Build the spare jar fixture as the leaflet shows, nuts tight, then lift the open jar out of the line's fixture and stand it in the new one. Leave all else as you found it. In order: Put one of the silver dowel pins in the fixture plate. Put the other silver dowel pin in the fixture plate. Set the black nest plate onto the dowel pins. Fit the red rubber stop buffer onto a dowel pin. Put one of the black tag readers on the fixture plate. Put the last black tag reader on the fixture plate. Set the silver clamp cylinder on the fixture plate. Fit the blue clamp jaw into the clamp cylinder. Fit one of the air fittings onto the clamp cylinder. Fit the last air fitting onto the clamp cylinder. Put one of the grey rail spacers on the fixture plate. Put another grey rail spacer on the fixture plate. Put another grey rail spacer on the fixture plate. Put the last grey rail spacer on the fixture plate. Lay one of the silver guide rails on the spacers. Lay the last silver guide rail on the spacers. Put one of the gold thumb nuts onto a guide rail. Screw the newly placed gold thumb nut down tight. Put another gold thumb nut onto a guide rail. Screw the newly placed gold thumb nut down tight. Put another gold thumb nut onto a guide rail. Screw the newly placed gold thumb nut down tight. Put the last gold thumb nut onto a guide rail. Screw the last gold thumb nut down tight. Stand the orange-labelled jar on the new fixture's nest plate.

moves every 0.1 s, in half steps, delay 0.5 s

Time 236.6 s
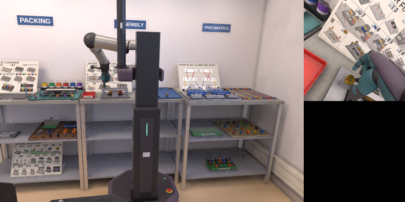C515 R396600741500600499484501599027t508515625i515570625m507544574r490540566l478539560e402505638

R567500523t498499500m500500501
R536500556i499490499
R496498566
R467500542i500499500e498500540
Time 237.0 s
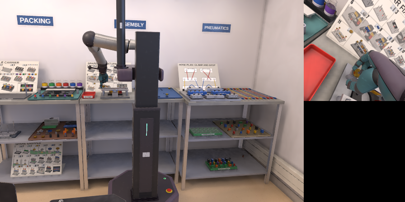C515 R397600733499600500484500599019t517524624i516574626m507544574r490540566l478539560e403504631

R450498510e501494508
R438496496e501496494
R443496473
R467498440t510507500
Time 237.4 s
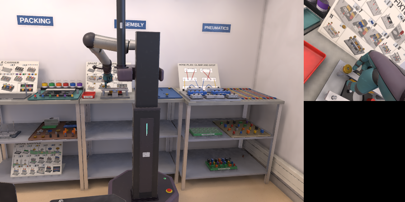C515 R404600740500600500484500599018t515523624i515570625m507544574r490540566l478539560e402506637

R504498432t510512499e507484438
R537498457t503504500e504494462
R557498487t499500500
R569500501
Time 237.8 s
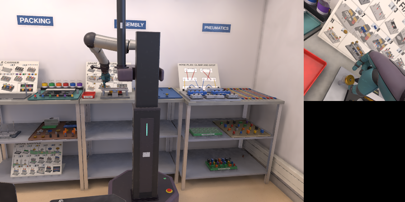C515 R396600741500600499484501599027t508514625i515570625m507544575r490540566l478539560e402505638

R567500523
R536500554i499490499
R496498566
R467498542i500499500e498500538
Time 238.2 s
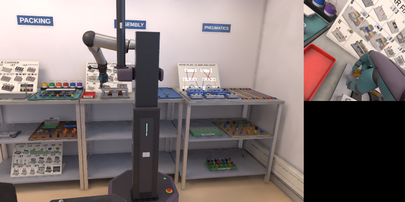C515 R397600733499600500484500599019t517525624i516574626m507544575r490540566l478539560e403503631

R450498510
R438496496i500501500
R443498475
R467498440t510507500
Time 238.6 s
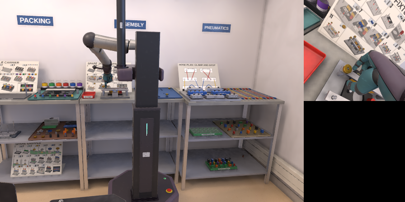C515 R404600740500600500484500599018t515524624i515569625m507544575r490540566l478539560e402505637

R502498434t510511500e507484440
R537498457t503504500e504494460
R557498487t499500500
R569500501
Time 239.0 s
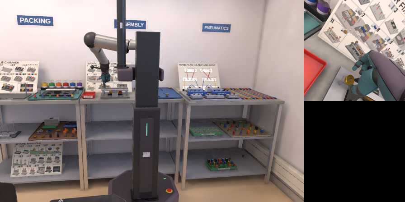C515 R396600741500600499484501599027t508515625i515570626m507544575r490540566l478539560e402504638

R565500522
R536500554i499490499
R496498564
R467498542i500499500
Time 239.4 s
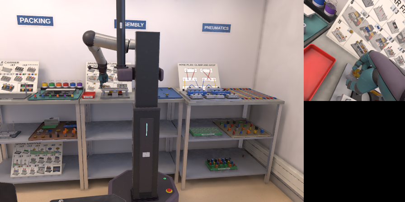C515 R397600734499600500484500599019t517525625i516574626m507544575r490540566l478539560e403503631

R450498510e501496508
R438498496
R443498473
R467498438t510507500
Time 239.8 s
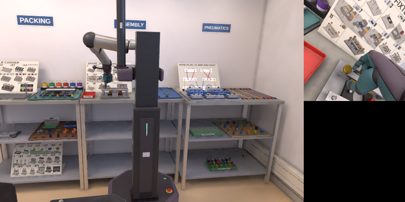C515 R404600740500600500484500599018t516524624i515569625m507544575r490540566l478539560e402505637

R504498434t510511499
R539498457t502504500e504494462
R556498488t499500500
R569500501
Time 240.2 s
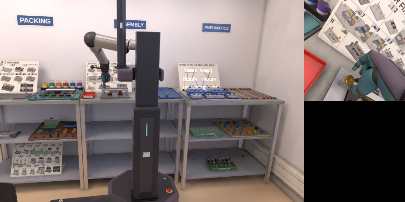C515 R396600741500600499484501599027t509515625i515570626m507544575r490540566l478539560e402504638

R565500522
R536500554i498490498
R496498564i500494499
R467500542i500499500
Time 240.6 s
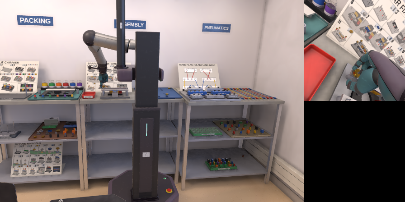C515 R397600734499600500484500599019t516524624i516574626m507544575r490540566l478539560e403502632

R450498510e501494508
R438498496i500501500
R443498473
R467498440t510507500
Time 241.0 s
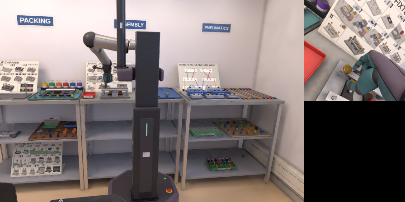C515 R404600740500600500484500599018t515524624i515569625m507544575r490540566l478539560e402505638

R504498434t510511499
R537498457t503504500e504494462
R557498487t499500500
R569498501
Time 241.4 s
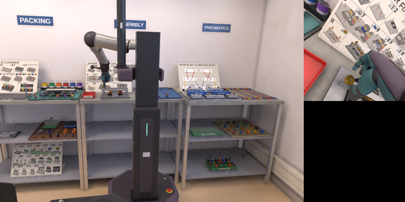C515 R396601741500600499484501599027t509515625i515570625m507544575r490540566l478539560e402504639

R573500501
Rt499499500i499490499
R525498496i500492499
Ri500498500
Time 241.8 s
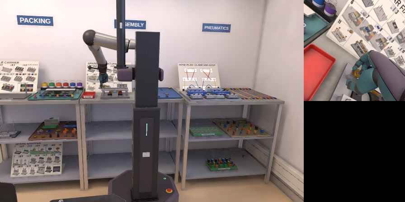C515 R397600734499600500484500599019t517525624i516574626m507544575r490540566l478539560e403502632

Ri500501500
hold
hold
R492500537
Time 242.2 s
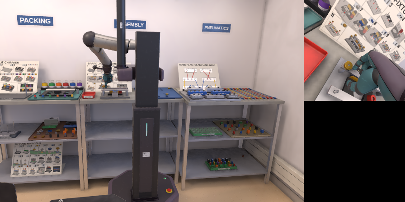C515 R406600734500600500484500599018t515523624i515569625m507544575r490540566l478539560e403504632

R479500570
R464500561
R453498527e500494524
R443496501
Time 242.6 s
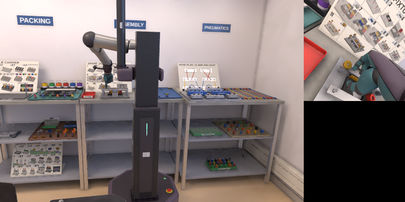C515 R406600734500600500484500599019t515523624i515570625m507544575r490540566l478539560e403504632

R437496488
R454496457t508504500
R484498431t511510500
R523498441t506508499e506486448
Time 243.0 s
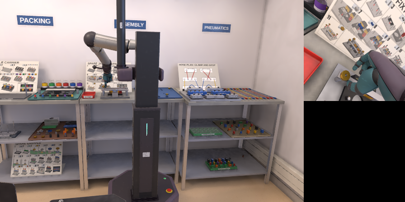C515 R401601742500600499484501599020t512522624i515570625m507544575r490540566l478539560e402503640

R547498473t500502500
R563498496
R571500509t498499500
R555500539t499499500i499493499
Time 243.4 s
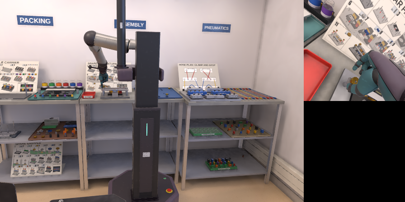C515 R394600737500600500484500599020t515522624i515570625m507544575r490540566l478539560e403502636

R516500565500502500500i499490499
R479498555i500497500e498502554
R460500526e500496524
R443498501i500501500e501496496
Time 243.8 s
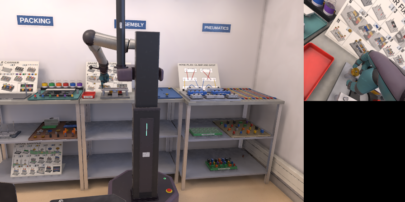C515 R401600735500600500484500599022t516524624i515578626m507544575r490540566l478539560e403502633

R437496488e500500486
R454498458t508505500
R484498431t511510500
R523498441t505508499
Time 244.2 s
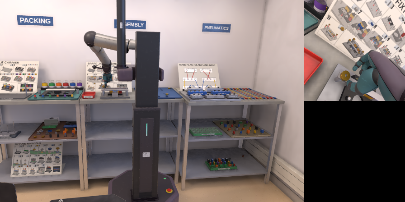C515 R401601742500600500485501599020t512521624i515570625m507544575r490540566l478539560e402503640

R547498473t500501500
R563498498t498499500e499510496
R571500509
R555500539i499493499
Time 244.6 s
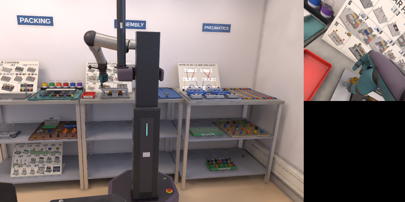C515 R394601737500600500485500599019t516523624i515570625m507544575r490540566l478539560e403502636

R517500563i500490499
R479498557i500497500
R460500526i500500501e500496526
R443498501i500501500e500496498
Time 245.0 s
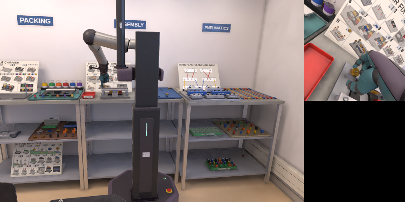C515 R401600735500600500484500599022t515524624i515577626m507544575r490540566l478539560e403501633

R437496488e500498486
R454498457t508505501e504488464
R484498431t512510500e507480440
R523498441t506508499e507484455
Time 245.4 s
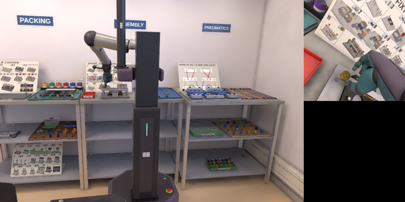C515 R401601742500600500485500599020t512521624i515570625m507544575r490540566l478539560e403502641

R549498473t500501499e502498476
R563498496t498499500
R571500509i499498500
R555500539
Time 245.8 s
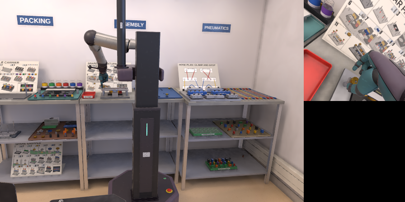C515 R394601737500600500485500599019t515523625i515570625m507544575r490540566l478539560e403501636

R518500566i499490499
R479498557i500497499
R458500526
R443498501i501501500e502494502
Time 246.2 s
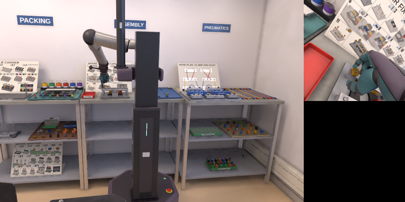C515 R401600735500600500484500599022t516524624i515578626m507544575r490540566l478539560e403501633

R437496488i500501501
R454496457t508505500
R484496431t512510500
R523500441t506508500e506486450
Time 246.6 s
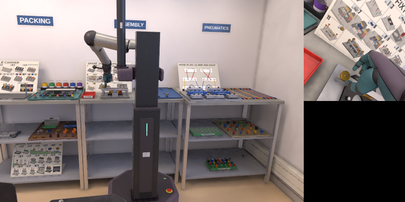C515 R402601742500600500485500599020t513522624i515569625m507544575r490540566l478539560e403502641

R547498473t500501500
R563500496t498499500
R571500509
R555500539i499493498
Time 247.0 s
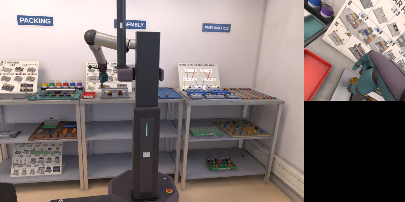C515 R394600737500600500484500599019t516523624i515570626m507544575r490540566l478539560e403500637

R516498565i500490498
R479500555i500497499
R460500524i500500501e500496524
R443498499i500501501
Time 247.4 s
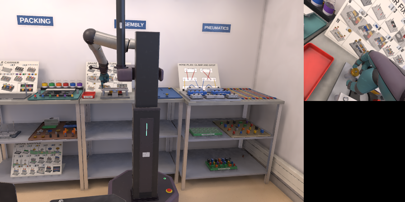C515 R401600735500600500484500599022t516524624i515578627m507544575r490540566l478539560e403500634

R437496488
R454498458t508504500
R484498433t511510500
R525498443t505507500e506486450
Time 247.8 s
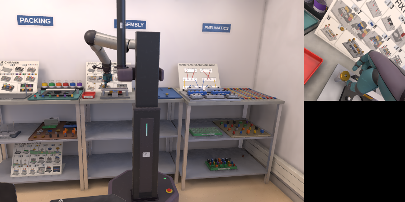C515 R402601742500600500485500599020t513521624i515569625m507544575r490540566l478539560e403501642

R547496473t500501500e502498476
R563498496t498499500
R571500509i499498499
R555502539i499493499
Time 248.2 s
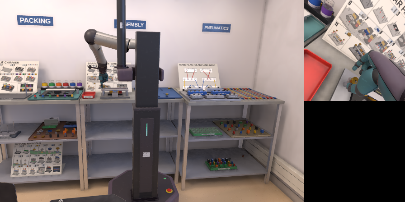C515 R394601737500600500485500599019t516522624i515570626m507544575r490540566l478539560e403499638

R516500565i499490498
R479498555i500497500
R458500524i500501500
R443498499i500501500e502492500
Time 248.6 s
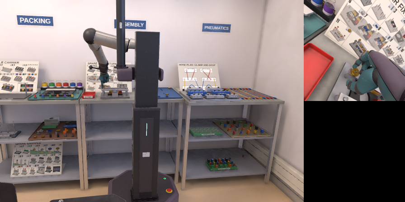C515 R401600735500600500484500599022t516523624i515578626m507544575r490540566l478539560e403500634

R437496488i500501500
R454498457t508504500
R484496431t511510500
R523498443t506508499e507482457
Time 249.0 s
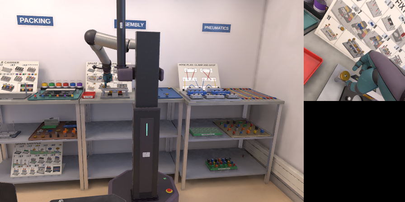C515 R402601742500600500485501599020t513521625i515570625m507544575r490540566l478539560e403500642

R547498473t500502500e501498478
R563498496t499499500
R571500509t498498500
R555500539i499493499
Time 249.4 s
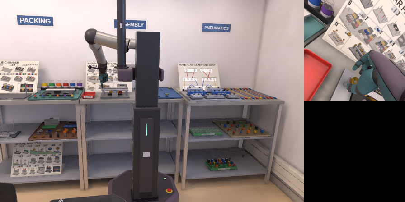C515 R394601737500600500484500599020t515522624i515570625m507544575r490540566l478539560e403498638

R518500566i499489499
R481498558i500496499
R458500526i499500500
R443498501i500502500e502492502
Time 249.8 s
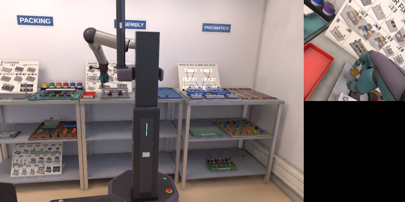C515 R401600735500600500484500599022t516524624i515578626m507544575r490540566l478539560e403499635

R437496488
R454498457t508504500
R477498426t515507501
R499498429t514511500
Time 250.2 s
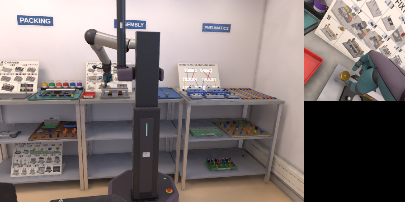C515 R402601742500600500485500599020t513521624i515569625m507544575r490540566l478539560e403499643

R512498451t502503500
Rt498500500
Rt497498500
hold
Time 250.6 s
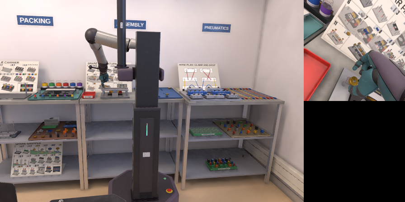C515 R394600737500600500484500599021t514522624i515570625m507544575r490540566l478539560e404497639

hold
R521498509e497510504
R539500520e496514514
R562500520i500499500e495520509
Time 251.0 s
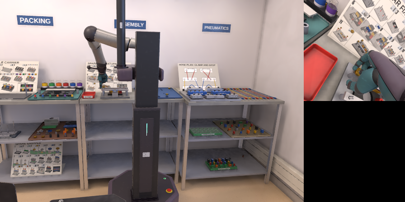C515 R395600732500600500485500599018t516524624i515571625m507544575r490540566l478539560e404495634

R574500518e493528505
R566498547i497502501
R546500578
R520500568
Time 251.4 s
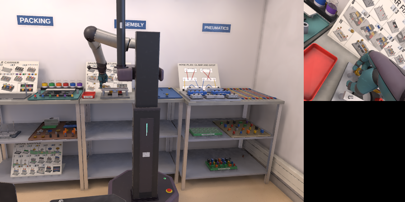C515 R396600732500600500484500599018t516523624i516569625m507544575r490540566l478539560e404496635

R463500527i498497499
R438500499
R434498492502498500500
R455498487500488502500t508502501e501494494
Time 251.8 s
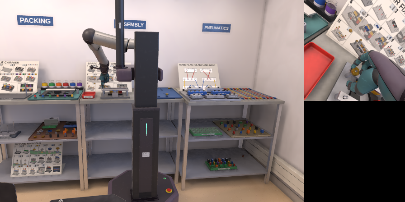C515 R403600738500600500484500599020t515523624i516573626m507544575r490540566l478539560e403500639

R485500478500476502500t517505502i501500500e498506486
R516500472500468502500t520511501e494526473
R538500476500458500500t508508499e491542476
R531496483502446502500t500501500e491548491
